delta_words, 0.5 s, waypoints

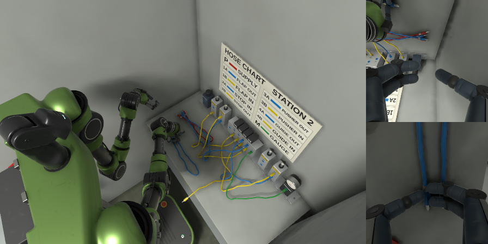R -171 1271 666, -1 100 0, -88 -1 -48, 4, tips 0 -12 130, 12 8 131, -12 10 128. L -263 1029 783, 48 82 31, -55 0 84, 24, tips 0 21 130, 12 -20 131, -12 -20 131. Base. Camera 1277, -8 85 52, 100 10 0

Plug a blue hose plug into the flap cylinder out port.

R down 8 near 3 tipright 1 close 4t500505497i500498498m500501501 L right 0 open 1t500501500i500499500m500500500 B500500500
